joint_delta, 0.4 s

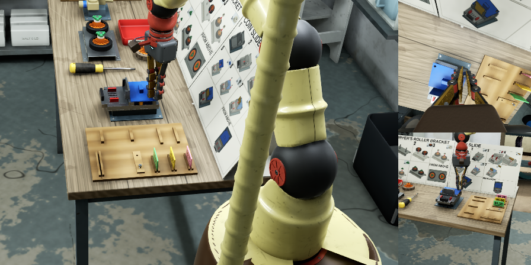R joints 5 31 26 77 -1 47 84, 676 -83 82, 0 0 -100, -100 -4 0, 8. Torso joints 254. Base. Camera -655 734 1113, 65 -48 -60, -53 -84 10

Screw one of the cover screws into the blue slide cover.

R500498501502497501684499
